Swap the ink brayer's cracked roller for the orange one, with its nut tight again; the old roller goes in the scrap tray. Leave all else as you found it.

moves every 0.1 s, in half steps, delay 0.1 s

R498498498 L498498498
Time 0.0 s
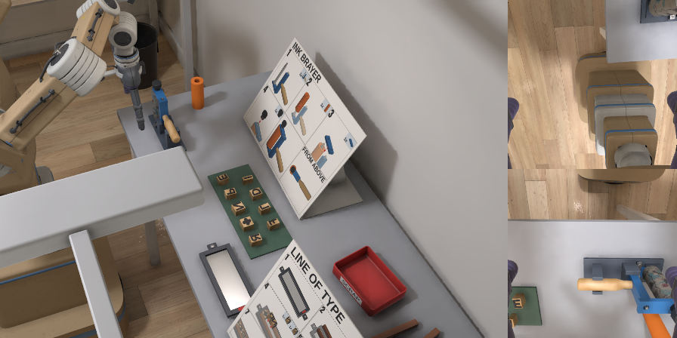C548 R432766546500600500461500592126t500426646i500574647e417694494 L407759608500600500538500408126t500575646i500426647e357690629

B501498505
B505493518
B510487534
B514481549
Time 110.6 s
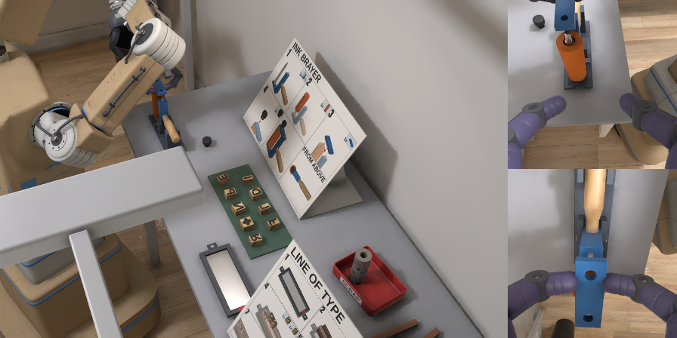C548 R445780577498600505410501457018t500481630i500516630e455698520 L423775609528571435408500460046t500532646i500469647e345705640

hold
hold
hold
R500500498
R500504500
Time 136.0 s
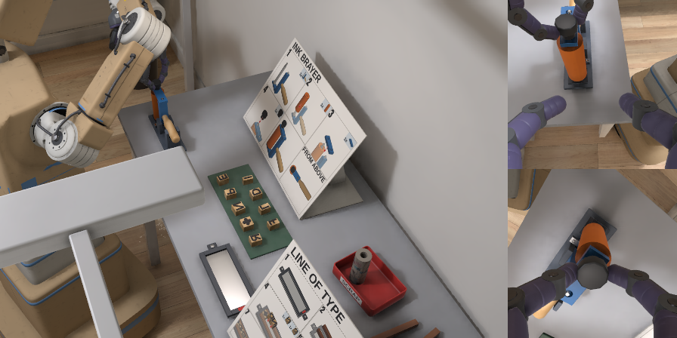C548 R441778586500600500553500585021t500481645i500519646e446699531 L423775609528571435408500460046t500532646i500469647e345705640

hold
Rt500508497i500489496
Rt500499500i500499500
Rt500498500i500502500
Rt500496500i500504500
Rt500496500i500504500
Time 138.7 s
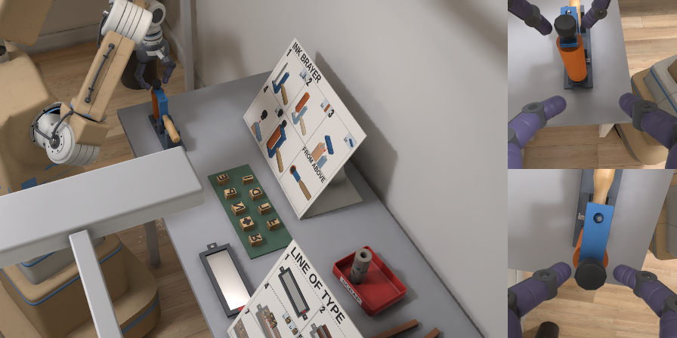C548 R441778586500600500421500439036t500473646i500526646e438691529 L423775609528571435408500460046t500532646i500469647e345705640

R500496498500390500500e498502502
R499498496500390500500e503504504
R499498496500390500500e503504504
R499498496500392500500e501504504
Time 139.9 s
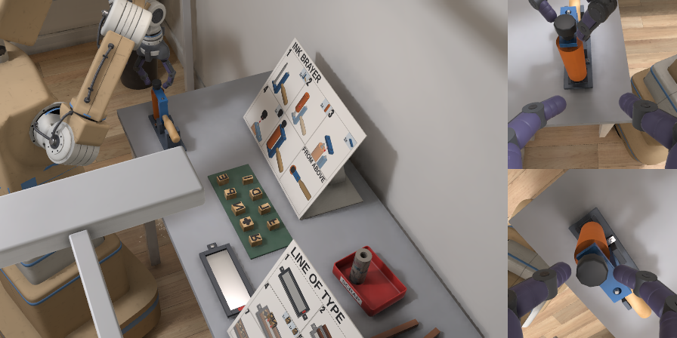C548 R441778586500600500599500486036t500473646i500526646e438690528 L423775609528571435408500460046t500532646i500469647e345705640

R499498496500444500500
R498498498500474500500
R500498498500492500500
hold
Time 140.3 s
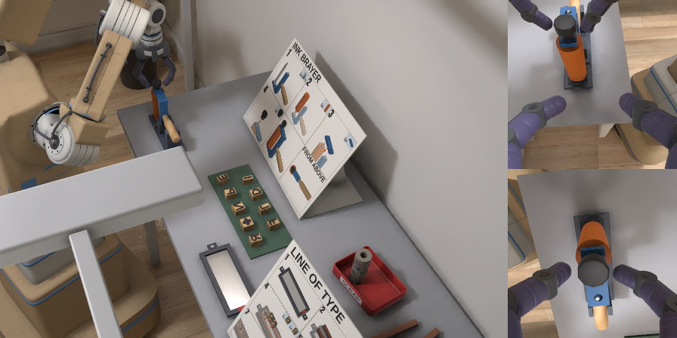C548 R441778586500600500596500529036t500473646i500526646e437690528 L423775609528571435408500460046t500532646i500469647e345705640

hold
R500498500
hold
R500498500
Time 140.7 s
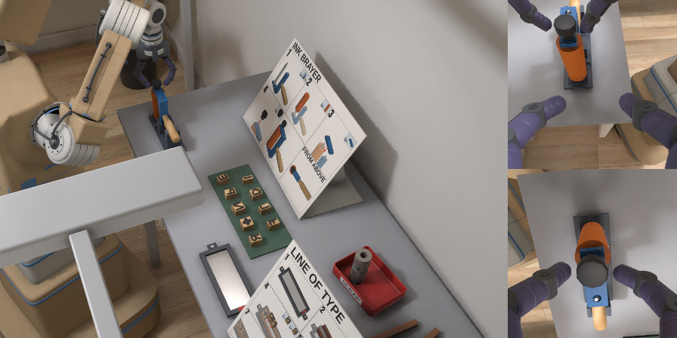C548 R441778586500600500596500529036t500473646i500526646e437690528 L423775609528571435408500460046t500532646i500469647e345705640

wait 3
Rt500504500i500496500
hold
Ri500496500
Rt500504500i500496500
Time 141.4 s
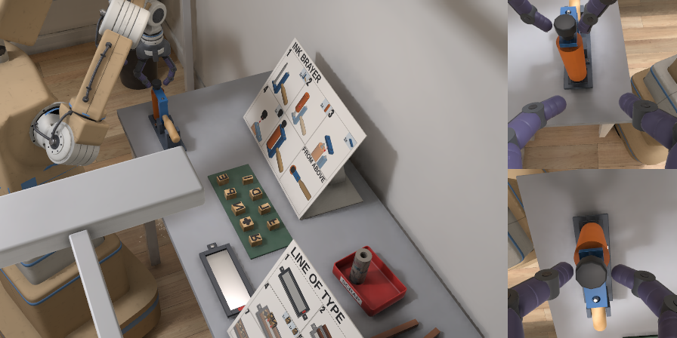C548 R441778586500600500596500529030t500477645i500523646e437690529 L423775609528571435408500460046t500532646i500469647e345705640

Ri500496500
Rt500504500i500496500
Rt500499500i500500501
Rt500505498i500492497
Rt500511496i500483493
Rt500516494i500477490
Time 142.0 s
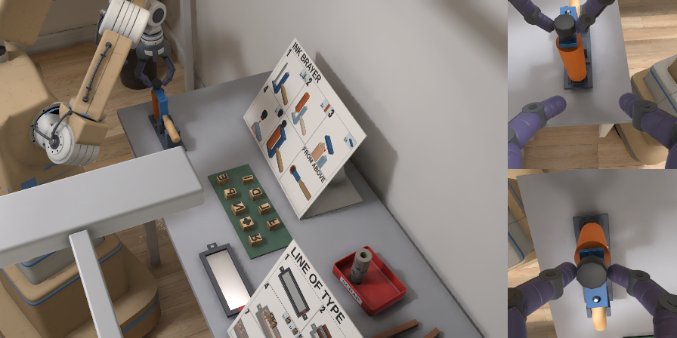C548 R441778586500600500596500529023t500479645i500519646e437690529 L423775609528571435408500460046t500532646i500469647e345705640

R498496498500514500500
R498496498500540500500t500516494
R498496498502568500500
R498496498502592500500
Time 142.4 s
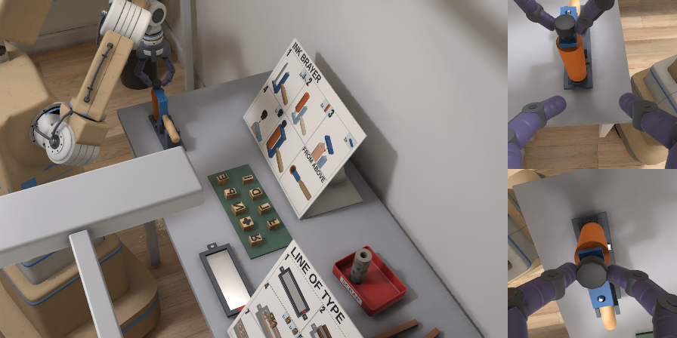C548 R441778586500600500600500503021t500481645i500518646e438691529 L423775609528571435408500460046t500532646i500469647e345705640

R500496498500602500500i500478491
R498498498500610500500
R498498498500612500500
R498498498500608500500
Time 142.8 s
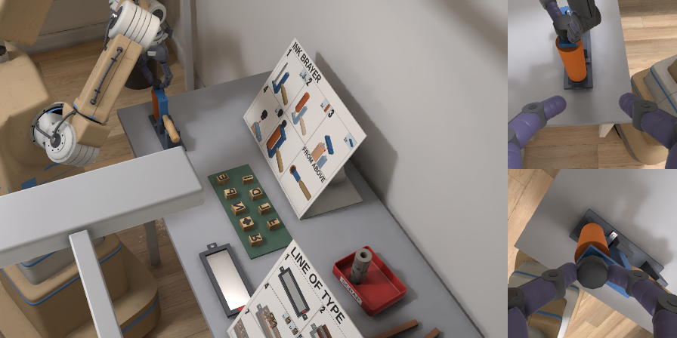C548 R441778587500600500581500442021t500481645i500519646e441693530 L423775609528571435408500460046t500532646i500469647e345705640

R500498498500610500500
R500498498500610500500
R500498498500608500500
R500498498500612500500e501510508
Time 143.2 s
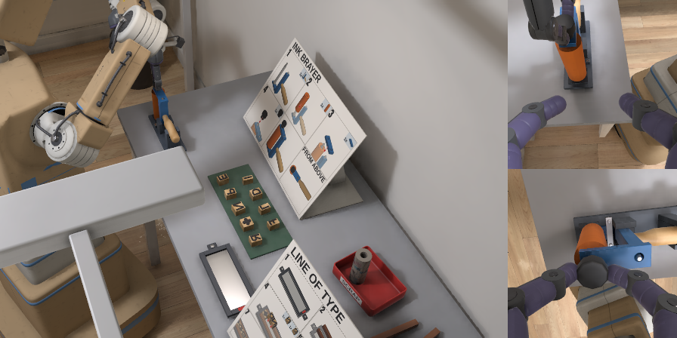C548 R441778587500600500506500400021t500481645i500519646e446698531 L423775609528571435408500460046t500532646i500469647e345705640

R500496498500608500500e492498503
R497496496500610500500e497500505
R497498496500608500500e499502504
R497498496500610500500e499504504
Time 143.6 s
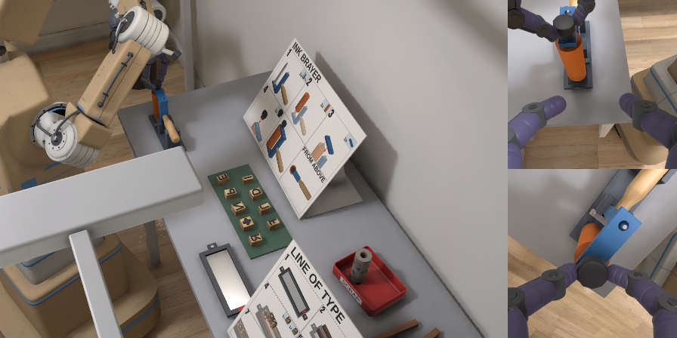C548 R441778587500600500442500418021t500481645i500519646e445698531 L423774609528571435408500460046t500532646i500469647e345705640

R499498496500610500500e499504504
R499498496500610500500e499504504
R499498496500612500500e499502504
R499498496500610500500e499502504
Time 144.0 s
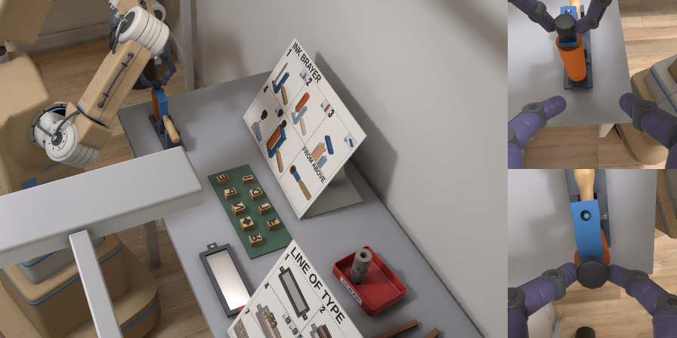C548 R441778587500600500400500492021t500481645i500519646e445698531 L423775609528571435408500460046t500532646i500469647e345705640

R500498498500610500500e499502504
R500498498500610500500e499506506
R500498498500610500500e499504504
R498498498500608500500e499504504
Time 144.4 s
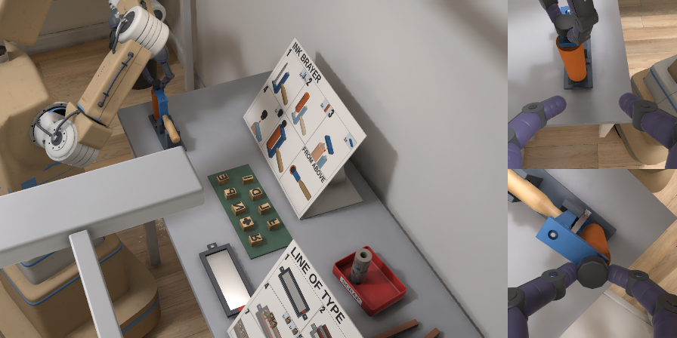C548 R441778587500600500423500564021t500481645i500519646e445698531 L423775609528571435408500460046t500532646i500469647e345705640

R497498496500612500500e501504504
R497496496502610500500e498502502
R498496498502612500500e498500502
R498496498500610500500e499502504
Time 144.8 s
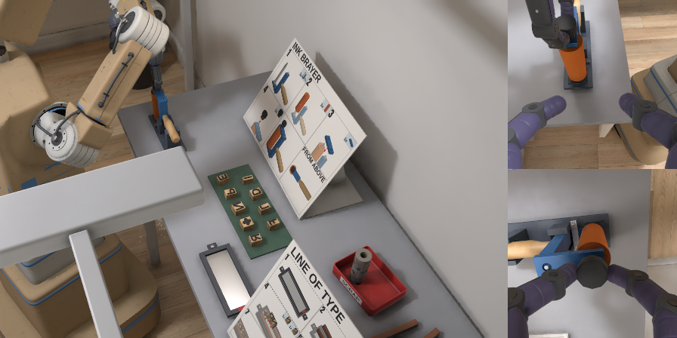C548 R441778587501600500492500600021t500481645i500519646e445698531 L423775609528571435408500460046t500532646i500469647e345705640

R500496498500600500500e503508506
R500496498500582500500e505510505
R499496496500558500500e502506502
R497496496502528500500e498502502
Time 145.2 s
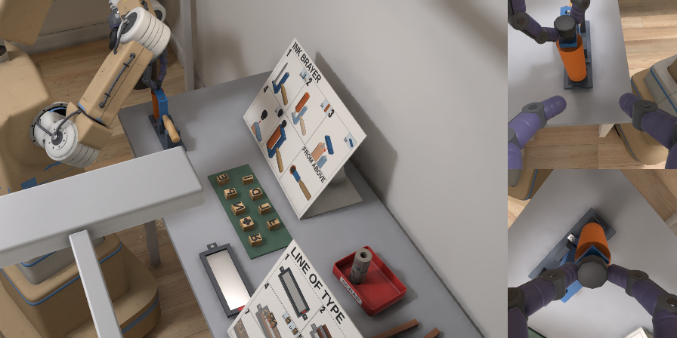C548 R441778587500600500545500589021t500481645i500519646e446699532 L423775609528571435408500460046t500532646i500469647e345705640

hold
R498496498
hold
Rt500508497i500488496
Rt500500501i500499500
Rt500498500i500502500
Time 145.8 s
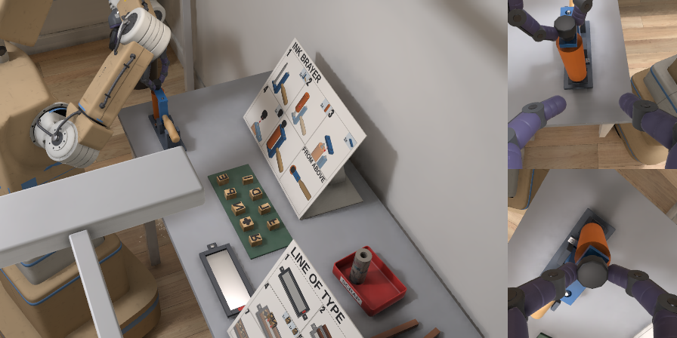C548 R441778587501600500552499586023t500480646i500519646e446699531 L423775609528571435408500460046t500532646i500469647e345705640

Rt500496500i500504500
Rt500495499i500506500
Rt500495500i500506500
Rt500497500i500504500
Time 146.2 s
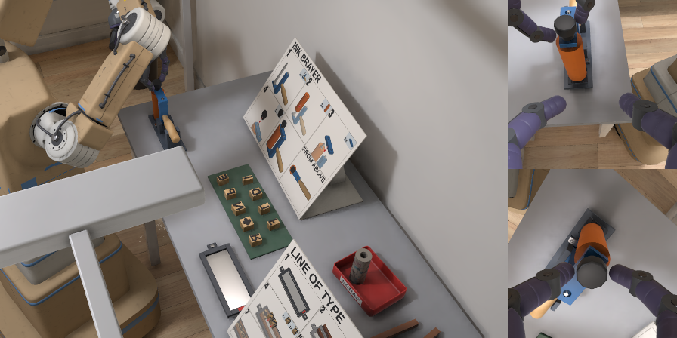C548 R441778587501600500552499586032t500475645i500524646e446699531 L423775609528571435408500460046t500532646i500469647e345705640

hold
R499498496500486500500
R499498496500460500500
R499498496500428500500
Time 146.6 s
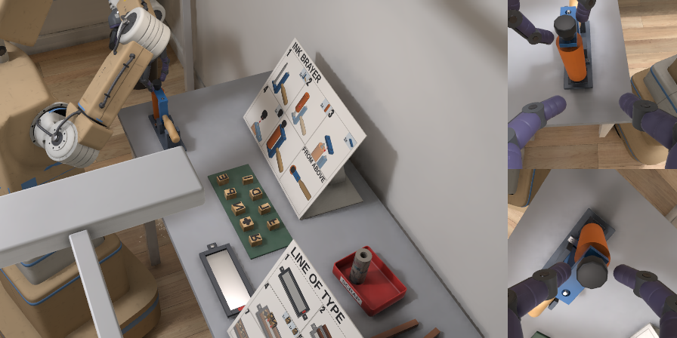C548 R441778587500600500541499591037t500473646i500526646e446699531 L423775609528571435408500460046t500532646i500469647e345705640

R499498496500402500500
R498498498500388500500e480482500
R498498498500384500500e476480500
R500498498500382500500
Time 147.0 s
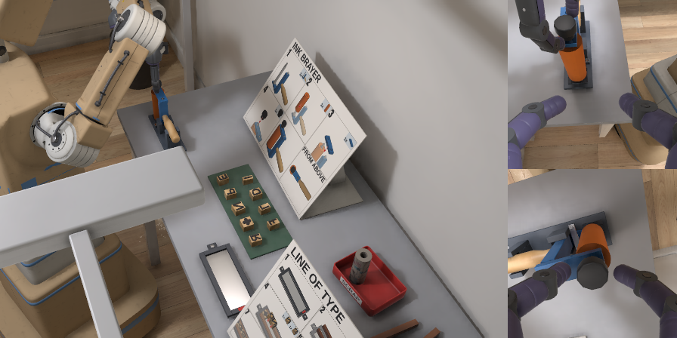C548 R441778587500600500468500595037t500473646i500527646e442695530 L423775609528571435408500460046t500532646i500469647e345705640

R500498498500382500500
R500498498500384500500
R499496496500382500500
R499496496500382500500
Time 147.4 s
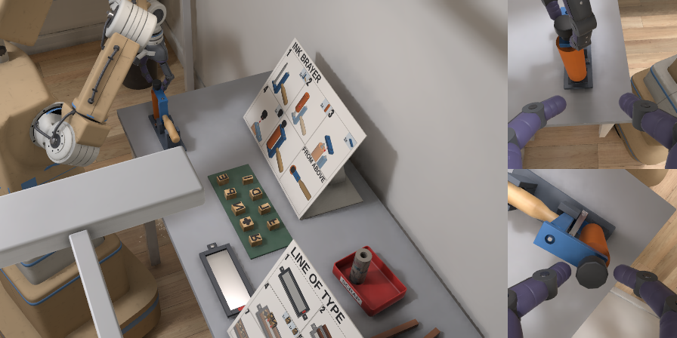C548 R441779587500600500413500549037t500473646i500527646e440693529 L423775609528571435408500460046t500532646i500469647e345705640

R499496496502382500500e492496501
R500498498502384500500e498502502
R500498498500384500500e501504504
R500498498500384498500e499502506
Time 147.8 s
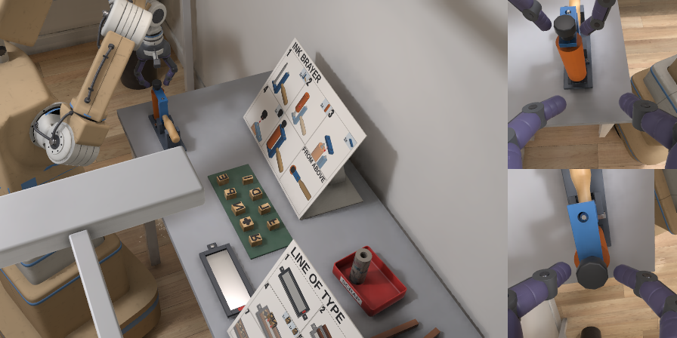C548 R441778587500600500409500459037t500473646i500527646e438691529 L423775609528571435408500460046t500532646i500469647e345705640

R498498498500382500500e501504506
R498498498500382500500e499504504
R500498498500382500500e499502504
R500496498500380500500e501502504
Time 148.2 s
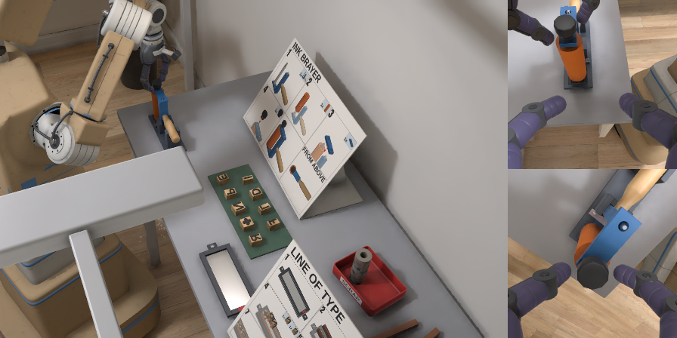C548 R441778587500600500469500405037t500473646i500527646e437691529 L423775609528571435408500460046t500532646i500469647e345705640

R498496498500382500500e503504504
R498498498502382500500e503506504
R499498496502382500500e500504502
R499498496500382500500e498502502
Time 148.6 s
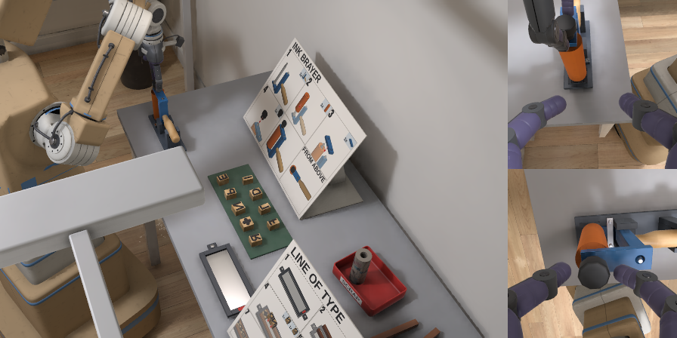C548 R441778587500600500541500409037t500473646i500527646e438691529 L423775609528571435408500460046t500532646i500469647e345705640

R499498496500382500500e499502504
R500498498500382500500e501504504
R500498498500384500500e501504504
R500496498500392500500e499502504
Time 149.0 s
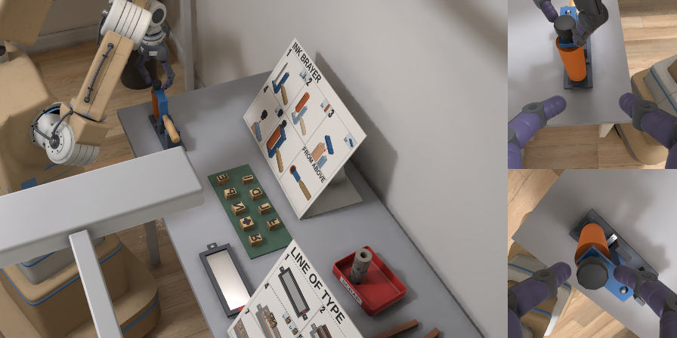C548 R441778587500600500598500479037t500473646i500527646e437691529 L423775609528571435408500460046t500532646i500469647e345705640

R499496496500410500500e494498503
R497498496500438500500e494498503
R497498496500472500500e496502503
hold
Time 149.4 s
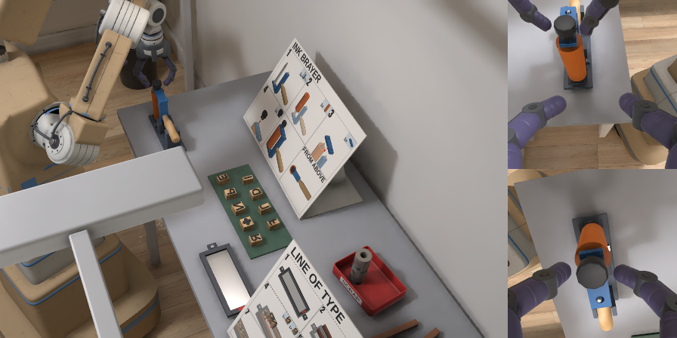C548 R441778587500600500597500524037t500473646i500527646e437690529 L423775609528571435408500460046t500532646i500469647e345705640

R500498498
hold
Rt500504500i500496500
hold
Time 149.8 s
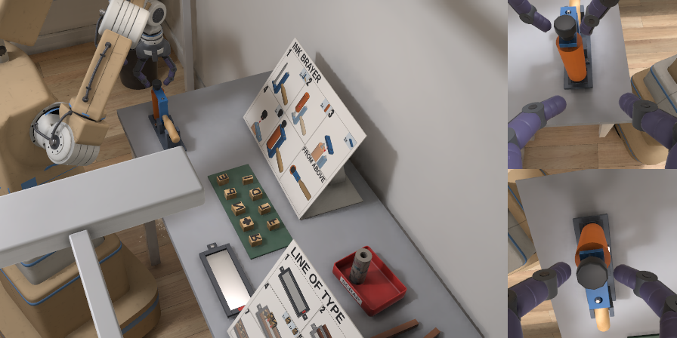C548 R441778587500600500597500525035t500474646i500526646e436690529 L423775609528571435408500460046t500532646i500469647e345705640

Rt500504500i500496500
Rt500504500i500496500
Rt500504500i500496500
Rt500504500i500496500
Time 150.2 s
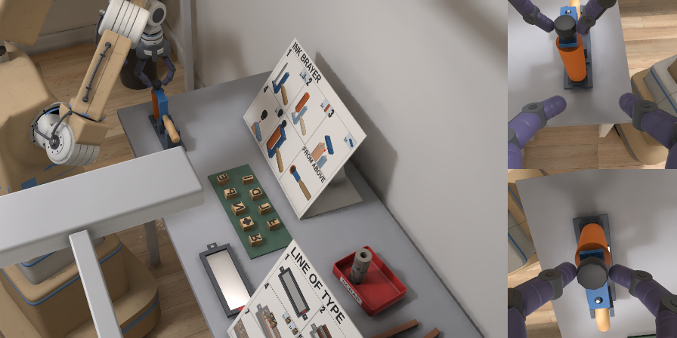C548 R441778587500600500597500525025t500479646i500521646e436690529 L423775609528571435408500460046t500532646i500469647e345705640

Rt500499500i500499500
Rt500505498i500492497
Rt500511496i500483494
Rt500516494i500477490
R499498496502514500500i500478491
R499498496502540500500t500516494i500478491
R499498496500572500500
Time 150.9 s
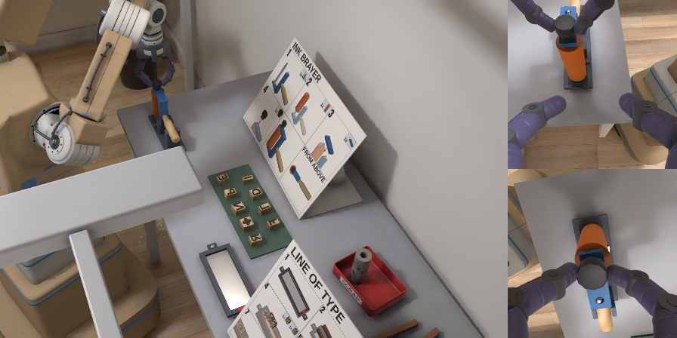C548 R441778587500600500598500518021t500481645i500519646e437690529 L423775609528571435408500460046t500532646i500469647e345705640

R500498498500598500500
R500498498500612500500
R499498496500616500500
R499500496500616500500
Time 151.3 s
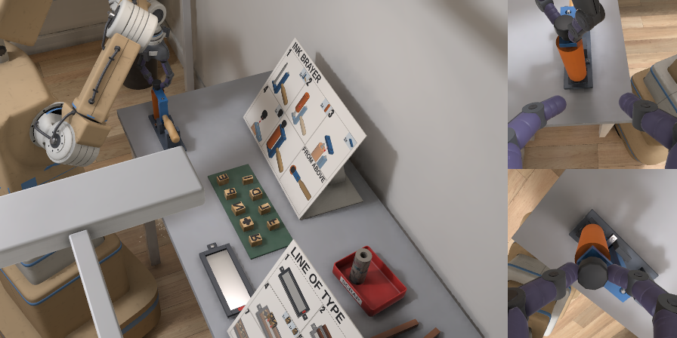C548 R441778587500600500587500451021t500481645i500519646e440693529 L423775609528571435408500460046t500532646i500469647e345705640

R500500498500618500500
R500500498500616500500
R497500496500616500500
R499498496500618500500e508516511
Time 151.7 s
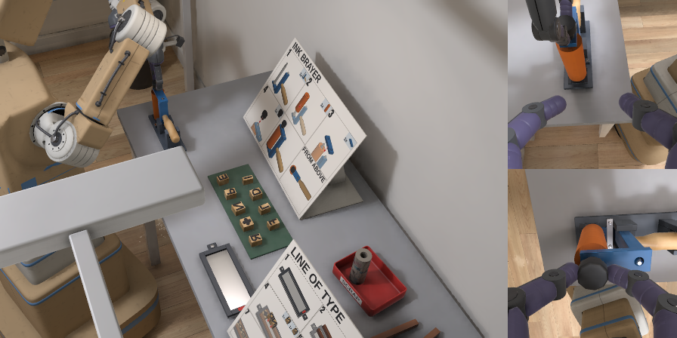C548 R441778587500600500522500402021t500481645i500519646e444697531 L423775609528571435408500460046t500532646i500469647e345705640

R500498498500616500500e501508508
R498498498500618500500e495502507
R498498498500616500500e495500505
R498498498500618500500e497504505
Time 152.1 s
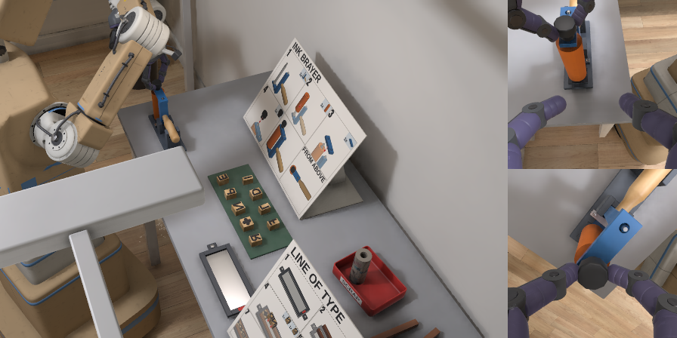C548 R441778587500600500442500419021t500481645i500519646e445698531 L423775609528571435408500460046t500532646i500469647e345705640

R498498498500616500500e499504504
R498498498500618500500e498502502
R498498498500614500500e501504504
R498498498500614500500e501504504
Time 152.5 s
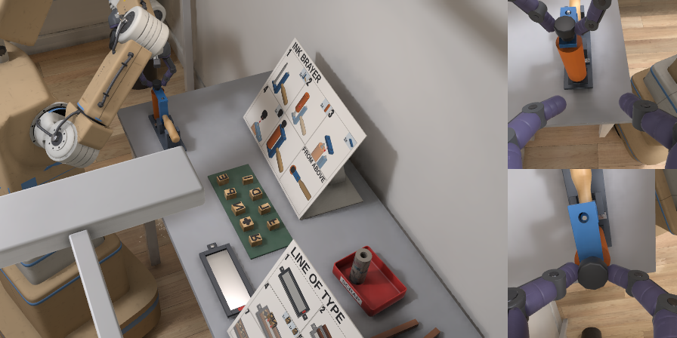C548 R441778587500600500401500487021t500481645i500519646e445698531 L423775609528571435408500460046t500532646i500469647e345705640

R498498498500618500500e498502502
R498498498500618500500e498504502
R498498498502616500500e500504502
R498498498502618500500e498502502
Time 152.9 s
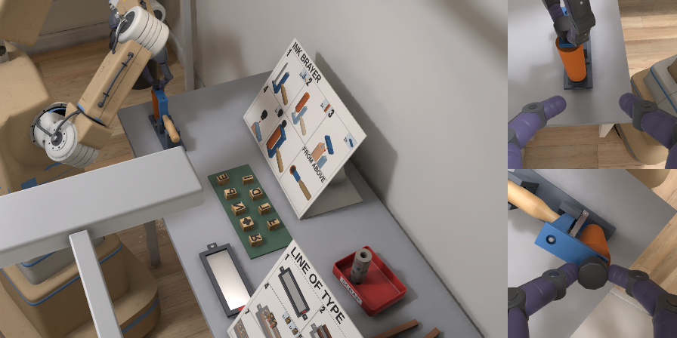C548 R441779587500600500424500565021t500481645i500519646e445698532 L423775609528571435408500460046t500532646i500469647e345705640

R500498498500616500500e501504504
R500498498500618502500e501504506
R500498498500620500500e498502502
R500498498500608500500e498504502
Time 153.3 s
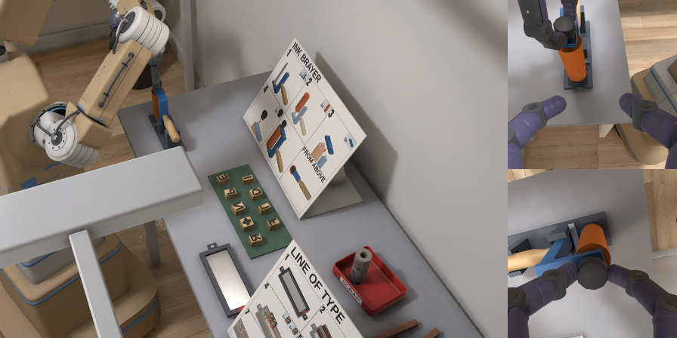C548 R441779587500600500497500600021t500481645i500519646e445698532 L423775609528571435408500460046t500532646i500469647e345705640

R498498498502588500500e505510505
R500498498502560500500e507510505
R500498498500530500500
hold
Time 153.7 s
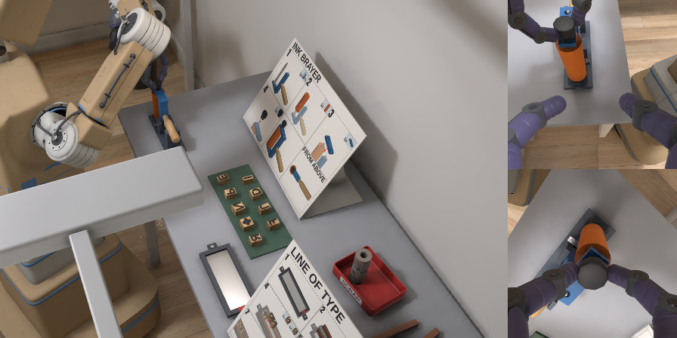C548 R441779587500600500550500587021t500481645i500519646e446699532 L423775609528571435408500460046t500532646i500469647e345705640

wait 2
Rt500508497i500488496
Rt500500499i500499500
Rt500498500i500502500
Rt500496500i500504500
Rt500495500i500506500
